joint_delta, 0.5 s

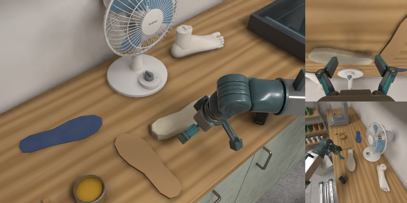R joints 38 95 118 138 -17 -81 52, 611 -524 70, 1 -37 -93, 100 1 1, 96. Torso joints 605. Base. Camera 1066 -166 811, -43 -52 -74, -77 64 1

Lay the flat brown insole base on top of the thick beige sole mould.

R501500500500501500499500 B609501501
